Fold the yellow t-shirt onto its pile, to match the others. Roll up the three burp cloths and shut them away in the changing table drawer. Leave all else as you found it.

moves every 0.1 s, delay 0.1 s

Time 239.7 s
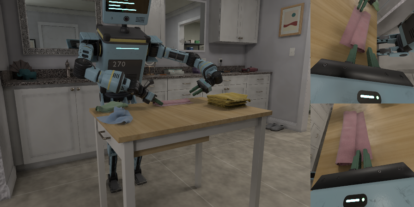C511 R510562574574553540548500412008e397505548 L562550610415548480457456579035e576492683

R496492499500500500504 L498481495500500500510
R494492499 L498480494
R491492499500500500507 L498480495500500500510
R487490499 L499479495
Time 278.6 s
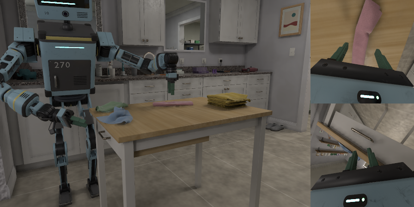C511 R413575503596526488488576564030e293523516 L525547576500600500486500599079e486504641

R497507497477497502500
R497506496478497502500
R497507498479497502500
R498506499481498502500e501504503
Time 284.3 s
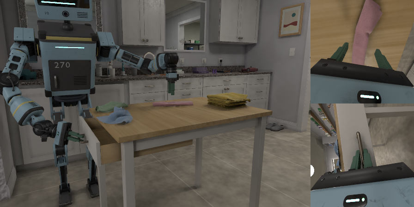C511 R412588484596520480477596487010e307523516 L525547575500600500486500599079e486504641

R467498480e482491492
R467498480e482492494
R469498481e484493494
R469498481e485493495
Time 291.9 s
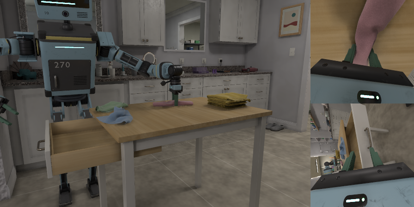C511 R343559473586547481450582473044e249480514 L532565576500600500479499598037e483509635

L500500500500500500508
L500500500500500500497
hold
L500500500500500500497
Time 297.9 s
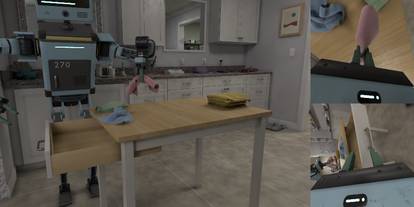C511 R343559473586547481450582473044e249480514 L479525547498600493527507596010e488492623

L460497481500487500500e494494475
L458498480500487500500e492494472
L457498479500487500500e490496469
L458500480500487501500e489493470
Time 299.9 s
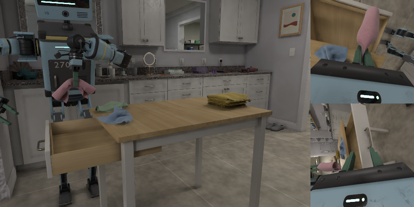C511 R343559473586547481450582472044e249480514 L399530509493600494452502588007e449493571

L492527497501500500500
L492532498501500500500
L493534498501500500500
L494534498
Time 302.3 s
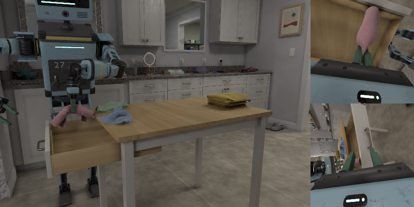C511 R343559473586547481450582473044e249480514 L397562508495600497452500588007e443508574

L502515500
L502516501500500499500
L503516503501500498500
L505515504501500498500
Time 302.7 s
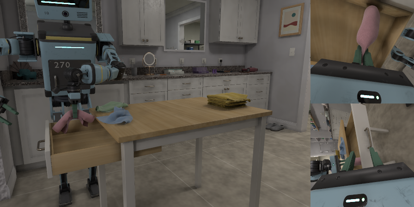C511 R343559473586547481450582473044e249480514 L398569509497600498453500588007e441510574

L506514505501500498500
L506514506501500498500
L504513507501500499500
L503511508502500501500
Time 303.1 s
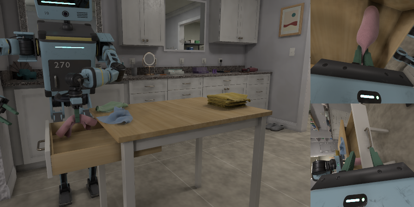C511 R343559473586547481450582472044e249480514 L400575511500600500453500588007e441513576

L502510508502500501500
L500510508502499501500
L499510508502499501500
L499509508502500501500
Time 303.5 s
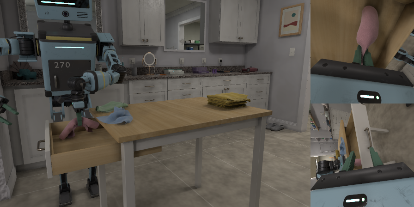C511 R343559473586547481450582473044e249480514 L401581515498600504452496588007e442515578

L499509508502500501500
L498510508502500501500
L498511508502500501500
L498511507502500501500
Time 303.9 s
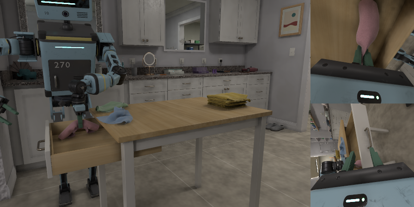C511 R343559473586547481450582473044e249480514 L400585518497600506453493588007e442518580

L498510507503500501500e500502501
L497509507e500502501
L497509506502500501500e499503502
L497508505502500502500
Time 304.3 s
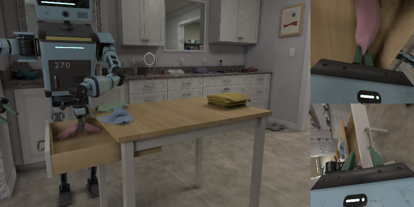C511 R343559473586547481450582473044e249480514 L399589521496599509453490588006e441519580

L496508505
L496507504501500501500
L497506504
L498505503501499500500
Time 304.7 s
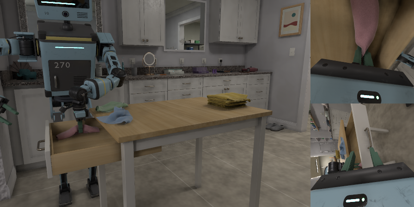C511 R343559473586547481450582472044e249480514 L397592523494599511453487587006e440521581

hold
L500501500501500500500
hold
hold
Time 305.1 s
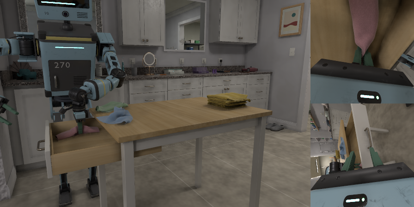C511 R343559473586547481450582472044e249480514 L397593523494599512453486587006e440521581

L500500500499500500518
L500500499498500500540
L501500499498500499535
L501499499498500499525
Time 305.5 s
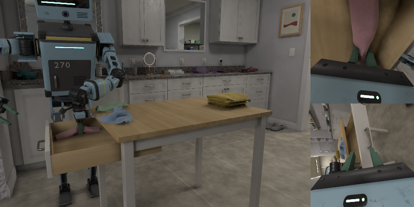C511 R343559473586547481450582473044e249480514 L397593523494599511453488587035e440521581

L500496499498500499500
L500492498498500499500
L500486498498500498500
L500480498498500498503
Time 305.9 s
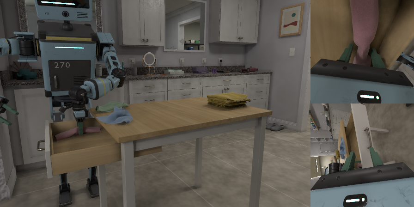C511 R343559473586547481450582472044e249480514 L397590523496600508453491588053e442520582

L500476498497500499500
L501474498497500499500
L501472499497500500500e511488498
L502471499497500501500
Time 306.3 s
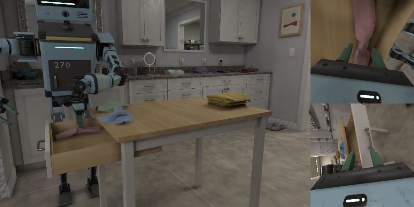C511 R343559473586547481450582472044e249480514 L397580522498600503452496588056e446517581

L505469499497500501500
L507468501497500502497
L509466501496500503507
L512467502496500503500
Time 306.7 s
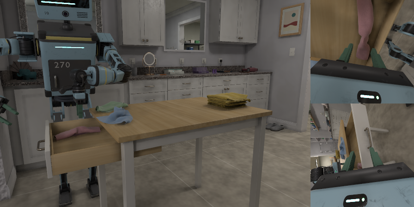C511 R343559473586547481450582473044e249480514 L400566522495600498453500588053e453512583

L514467502496500502500e521486507
L514468504496500503497
L516471505496500503507
L519475507496500503500
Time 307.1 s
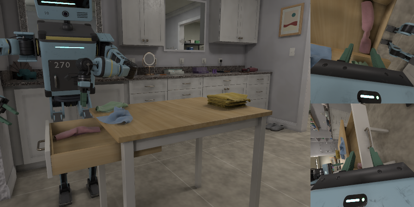C511 R343559473586547481450582473044e249480514 L406551523491599491452504588050e462507587

L524476509496501504500
L529478512496501505497
L535479515496500506500
L539481517497500506495e530490537
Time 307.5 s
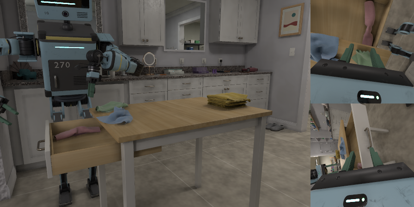C511 R343559473586547481450582472044e249480514 L419540529484597483452507588047e473505598

L540482518497501506500e528488539
L539483518496501505500
L538484518497500505500
L535486517497500505497
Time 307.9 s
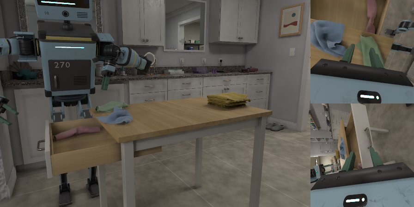C511 R343559473586547481450582472044e249480514 L434533536477595479453508588045e483500616

L529489513497500504500
L522492510498501503500
L512495506
hold
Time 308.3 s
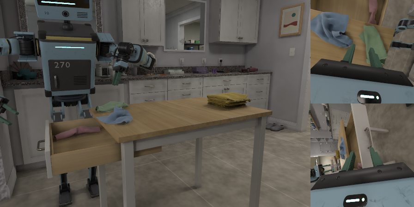C511 R343559473586547481450582472044e249480514 L446528542471592475453509588042e487497626

hold
hold
R507499507501498501500
R515498515502496501500
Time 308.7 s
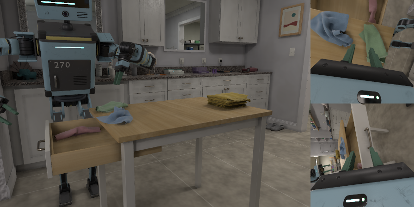C511 R343559473586547481450582473044e250480513 L446528542471593475453509588042e487497626

R520497520503495501500
R522497523504494501500
R525496526504494501500
R527496528504494501503
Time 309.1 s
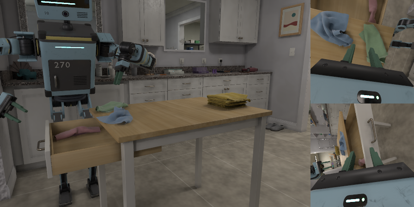C511 R352558482587549491451582472044e254479511 L446528542471593475453509588042e487497626

R529496529504494501500
R530496530504494501497
R532496532504494501500
R532496532504494501500
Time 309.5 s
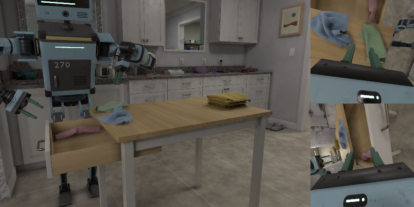C511 R365556495586551501452583473043e261479507 L446528542471593475453509588042e487497626

R532496532504494501500
R532495532504494501500
R531496531504494502500
R530496530503494501503
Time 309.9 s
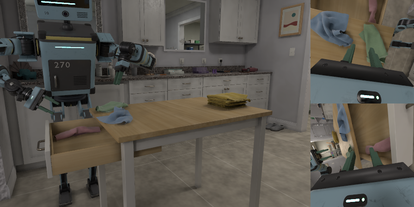C511 R381554511584552514452584474043e272481502 L446528542471593476453509588042e487497626

R528496528503494501500
R525497526503495501497
R522496522503496501500
R519497520503496501496
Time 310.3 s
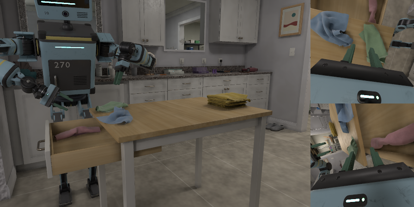C511 R391553522582553521453584474041e283482500 L446528542471593475453509588042e487497626

R516497516502496500500
R512498512502497500500
R507499506
hold
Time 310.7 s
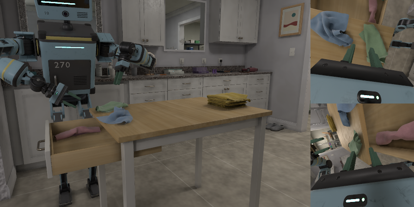C511 R397552528581552527454585474040e290481499 L446528542471593475453509588042e487497626

hold
hold
L499505498500507498500
L497510497500514495500
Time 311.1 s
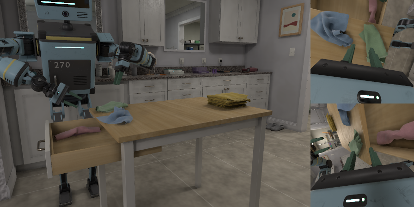C511 R397552528581552527454585474040e290481499 L446529542471593477457509590042e487498625

L495513496501516494500
L494514496501517494500
L494515496500517494500
L494516495500517494500
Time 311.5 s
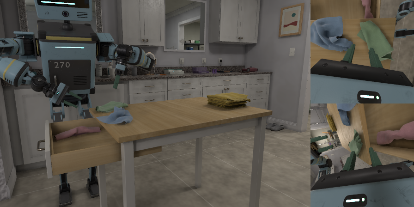C511 R397552528581552527454585474040e290481499 L443535540475595484481511598042e485500619

L494517495501517494500
L494517495501517494500
L494517495501517493500e494501485
L493517495500517494500e494500485
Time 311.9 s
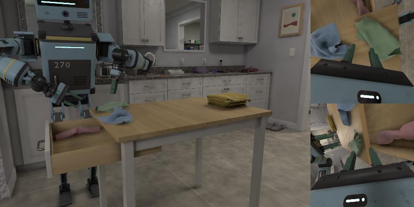C511 R397552528581552527454585474040e290481499 L441543538481598492509510599042e482501612

L494517494500517494500
L495517495501516494500
L495517495501516494500
L495517496500516494500
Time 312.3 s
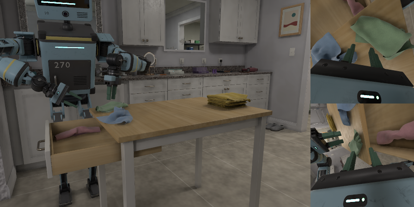C511 R397552528581552527454585474040e290481499 L438550535488599497534507594042e479502606

L495517496500516494500
L496516496500515495500
L496515496501514495500
L497515497501513495500
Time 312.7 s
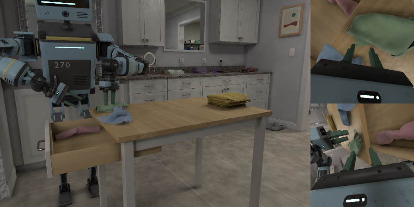C511 R397552528581552527454585474040e290481499 L436558534496600500555503583042e475504602

L498513497500510496500
L498511498500506498500
L499510500500503499500
L500508501
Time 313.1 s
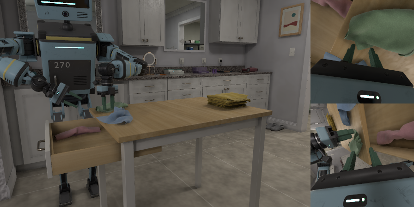C511 R397552528581552527454585474040e290481498 L436563533500600500564500577042e473506600

L500507501
L500506501
L499505501
L499504500
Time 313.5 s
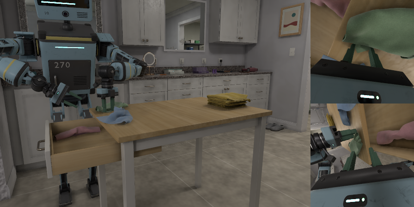C511 R397552528581552527454585474040e290481498 L436565533500600500564500577042e473507601

L500502500
hold
hold
R500500500 L500502500500500500490
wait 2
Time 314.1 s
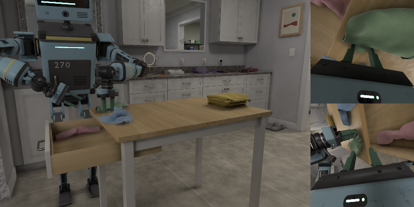C511 R397552528581552527454585474040e290481499 L436565533500600500564500577032e473507601

hold
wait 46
L500502500500500500490
hold
L500502501500500500497
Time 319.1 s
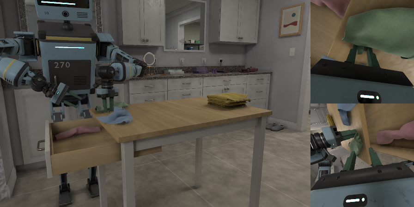C511 R397552528581552527454585474040e290481499 L436565533500600500564500577022e473507601

hold
hold
L500503500500500500490
hold
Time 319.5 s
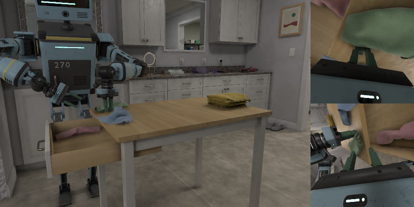C511 R397552528581552527454585474040e290481499 L436565533500600500564500577014e473507601

hold
hold
L499503501501500500495
L499503501500500500495
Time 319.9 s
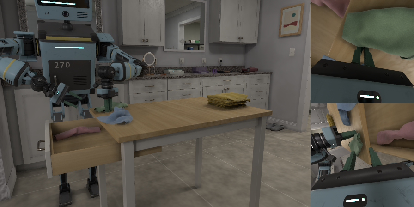C511 R397552528581552527454585474040e290481499 L435565533500600500564500577005e473507601

L500503500
hold
hold
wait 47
R499498500501500499500 L500498501
